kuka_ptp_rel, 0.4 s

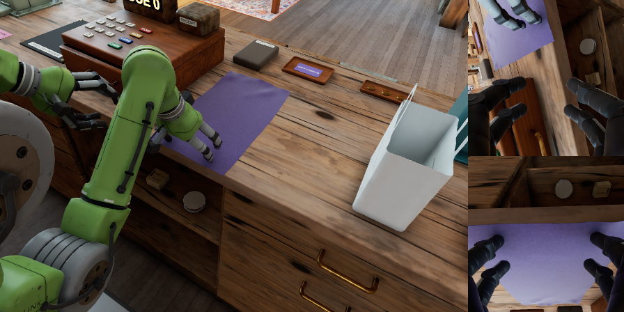R joints -12 -39 76 91 129 129 54, 469 -135 922, 43 0 -90, 0 100 1, 100, tips 18 -56 147, 18 60 146, -18 56 147, -18 -55 147. L joints -26 -48 52 131 30 -106 36, 399 56 976, 69 -28 -67, -62 25 -74, 46, tips 18 31 146, 18 -31 147, -18 -31 147, -18 31 147. Torso joints 647. Camera 51 -458 1414, 63 32 -71, 51 -86 7

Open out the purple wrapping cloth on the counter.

R: PTP_REL {A1 -0.08, A2 -0.65, A3 -0.05, A4 0.71, A5 -0.05, A6 0.03, A7 0.05}
R: GRIP(84.2)
R: SET_thumb({thumb_x 1.2, thumb_y 0.8, thumb_z -0.5})
R: SET_index({index_x 0.0, index_y -5.9, index_z 0.3})
L: GRIP(46.6)
